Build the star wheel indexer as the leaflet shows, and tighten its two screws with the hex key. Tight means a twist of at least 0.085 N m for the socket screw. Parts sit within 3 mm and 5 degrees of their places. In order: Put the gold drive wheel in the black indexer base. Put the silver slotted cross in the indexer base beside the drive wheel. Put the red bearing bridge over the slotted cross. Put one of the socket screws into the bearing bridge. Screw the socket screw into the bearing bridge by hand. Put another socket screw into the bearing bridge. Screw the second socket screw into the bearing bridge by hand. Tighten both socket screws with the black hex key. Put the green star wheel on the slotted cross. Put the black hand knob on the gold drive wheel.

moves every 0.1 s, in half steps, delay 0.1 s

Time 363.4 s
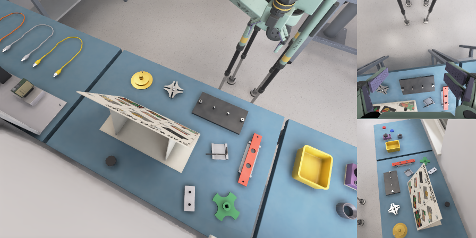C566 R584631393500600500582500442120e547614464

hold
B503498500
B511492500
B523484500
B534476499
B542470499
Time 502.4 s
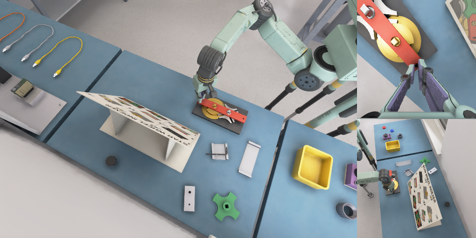C566 R525677356500600500406500467008e583624426

R503500500500540500500
R503502500500540500500
R503502500500540500500
R503502500500540497500
R503500500500540497500
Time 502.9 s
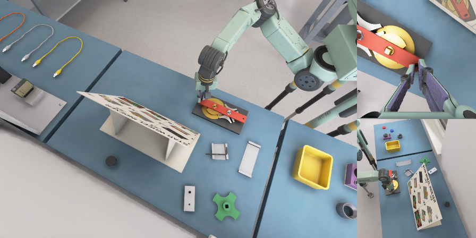C566 R526677356500600499400500504008e584620425

R503500500500538500500
R503502500500538500500
R503502500500540500500
R503502500502540499500
R504502499502540499500
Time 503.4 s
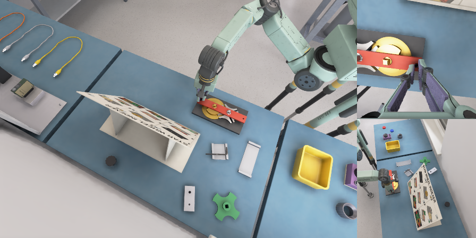C566 R527677356500600499408500540008e586617425

R504502499502540499500
R504502499500540500500
R504502499500538500500
R502500499500540497500
R502500499500540497500
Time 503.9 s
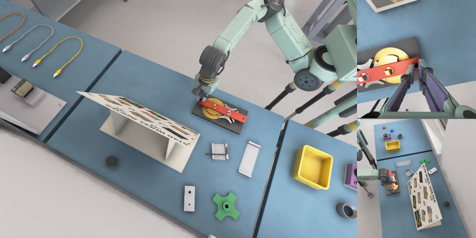C566 R527677356500600499433501574008e587613424

R504502499500538500500
R503502497500538500500
R503502497502540499500
R503500497502540499500
R503502497502538499500
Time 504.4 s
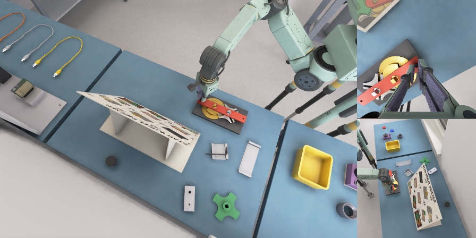C566 R528677355500600500461500592008e589609422

R503502497499540498500
R503502497499540498500
R503500497502540499500
R503502497502538499500
R502502496502540499500
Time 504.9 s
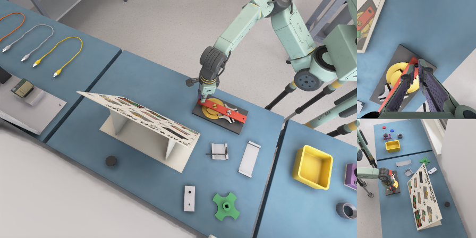C566 R528677355500600500501500600008e590606420

R502502499499540498500
R502500499499538498500
R500502497502538499500
R502500496502540499500
R500500497499540498500
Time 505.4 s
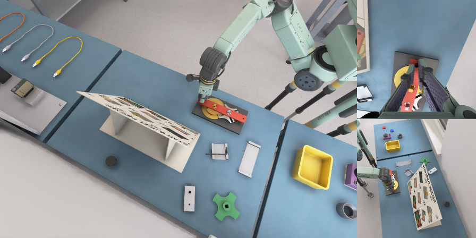C566 R528677354500600500534500594008e589606419

R500502497499540498500
R500502497500540500500
R500500497500538500500
R500500497500528500500
R502500499499514498500
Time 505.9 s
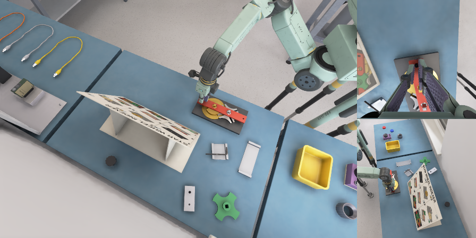C566 R527677353500600499565500576008e589606419

hold
hold
R500500500500500500500
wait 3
R500500500500500500509
hold
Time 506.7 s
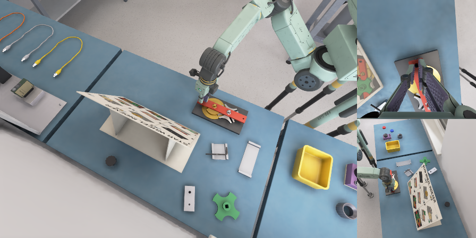C566 R527677353500600499568501573008e589606419

hold
hold
hold
hold
R503500500500480500500e487528513
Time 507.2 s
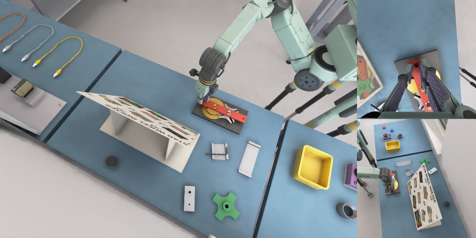C566 R527677353500600499568501573017e589606419

R503500500500460500500e475560526
R501502502500440500500e463590534
R501502504500424500500e465594529
R501502504500418500500
R501500504500416500500
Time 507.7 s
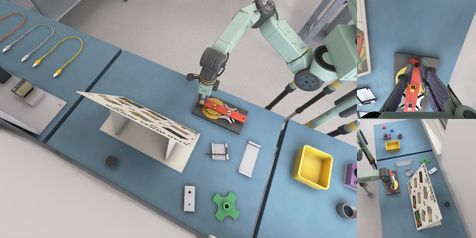C566 R528677354501600499517501598017e582625426

R501498504501414502500
R499502506500416500500
R498502504500414500500
R498500504500416500500e490530503
R498498504500414500500
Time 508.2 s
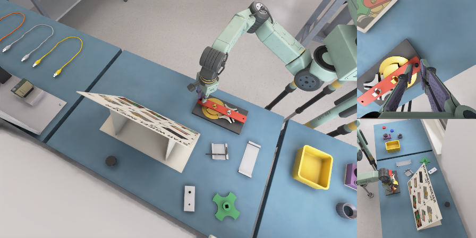C566 R528677355501600500442501581017e580631427

R497500503500414500500
R496502501498414501500e503498500
R497502503498414501500e506490501
R496498501500416500500
R496498498500416500500
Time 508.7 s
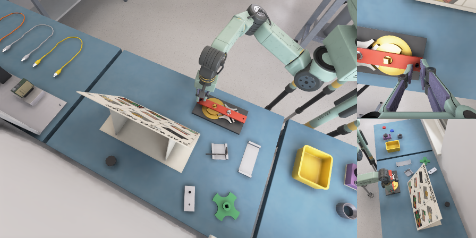C566 R527677356501600499401501515017e580633427

R496502498498416501500e499496498
R496500501498416501500e503486500
R496498498501414502500
R496502495501414502500
R495502497500416500500e499498496
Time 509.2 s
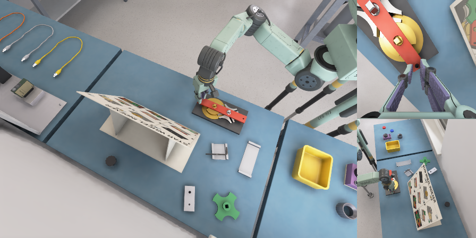C566 R525677355500600500420500440017e578634426

R496498498500416500500e503488497
R499498498498414501500
R499500496498414501500
R499502496500416500500e496504495
R499500496500416500500
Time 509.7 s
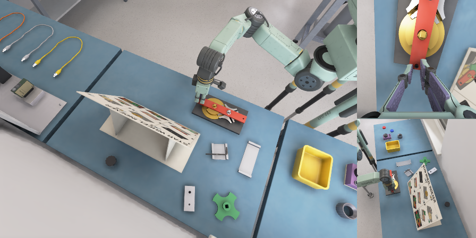C566 R525677354500600499486499401017e578634425

R499500496500416500500e499496496
R499500496500418500500e503484497
R502500496501432502500
R503500497500450500500
R502500499500472500500
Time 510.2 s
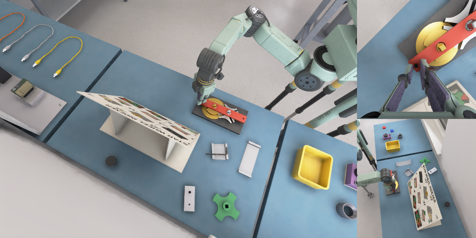C566 R525677353501600500550499413017e578634425

hold
hold
hold
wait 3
R498500501500500500490
R498502504
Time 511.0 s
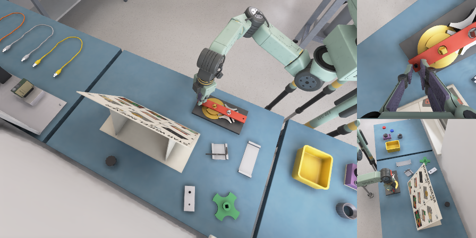C566 R525676353500600500553500415017e578634425

hold
hold
hold
hold
hold
R498500501500510500500
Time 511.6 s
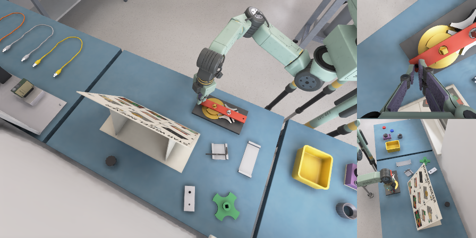C566 R525677353500600500553499415009e578634425

R498500501500526500500
R500502503500536500500
R498502504500538500500
R498502504500540500500
R498504504500542500500
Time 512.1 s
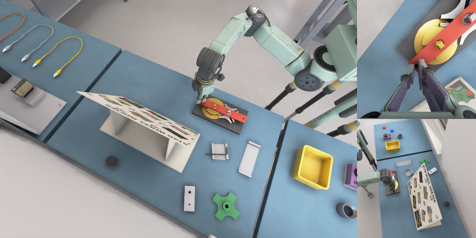C566 R525677354500600499525499403008e579632425

R498502504500540500500
R498502504502540499500
R498502504502540499500
R500502503501542502500
R500502503501542502500
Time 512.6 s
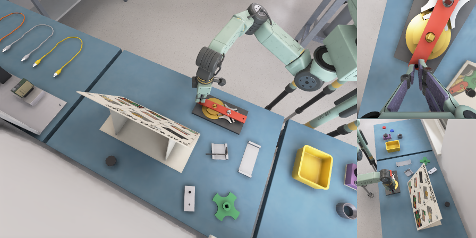C566 R525677354500600499488499401008e580630425

R498502504502540499500
R498504504502540499500
R499502506500540500500
R499502506500540500500
R501502504501540502500
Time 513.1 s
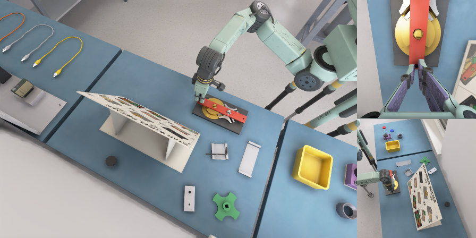C566 R525677355501600499452499412008e581627426

R501502504503540500500
R501502504502540499500
R501502504502540499500
R501502504500540500500
R501502504500542500500
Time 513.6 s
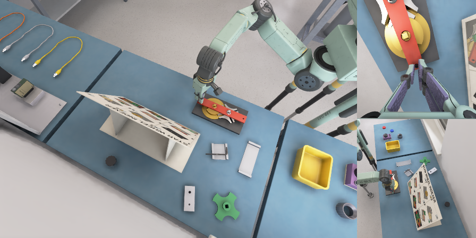C566 R525677355500600499424499435008e582624426

R501504504502542499500
R501502504503540500500
R501502504503540500500
R501502504502540499500
R501502504502540499500
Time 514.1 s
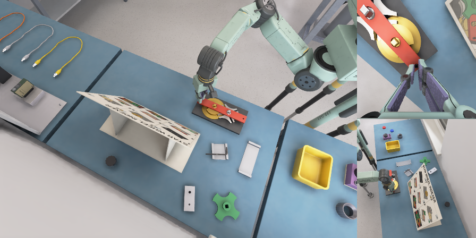C566 R526677356501600499404500471008e584621425

R501502504502540499500
R503502503500542500500
R503502503500540500500
R503502503503540500500
R503504503503540500500
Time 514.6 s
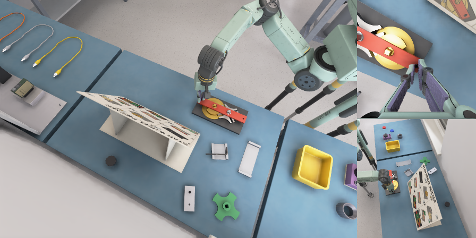C566 R526677356500600499400500505008e585618425

R503502503502540499500
R503502503502540499500
R503502503502542499500
R503504503502540499500
R503502503502540499500
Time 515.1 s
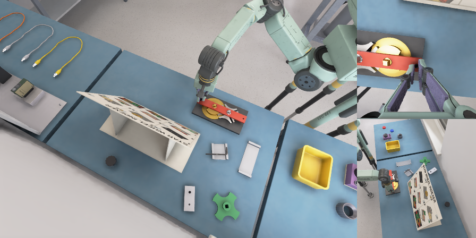C566 R527677356500600499409501541008e587614424

R503502503502540499500
R504502502502542499500
R504504502502542499500
R503502500502540499500
R503502500502540499500
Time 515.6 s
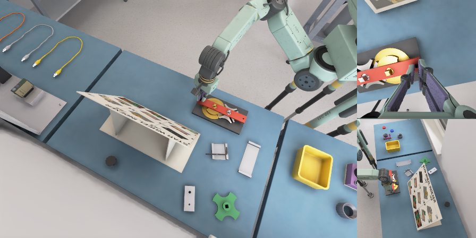C566 R527677355500600499430501572008e588610422

R503502500502540499500
R503502500502540499500
R503504500502542499500
R503502500502542499500
R503502500502540499500
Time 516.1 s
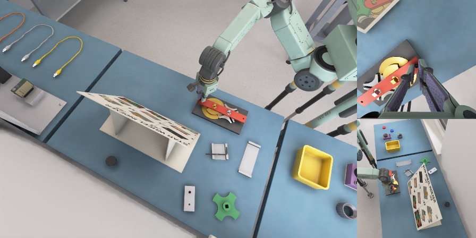C566 R527677355500600499462501592008e590606420

R503502500502540499500
R503504500502540499500
R503502500502540499500
R503502500500540500500
R503502500500540500500
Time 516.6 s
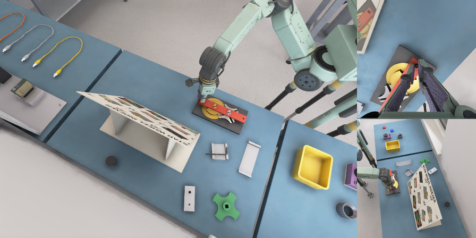C566 R528677355500600499502501600008e590606420

R502502499500540497500
R502502499500540497500
R502502499502540499500
R500502500502540499500
R502502499502542499500
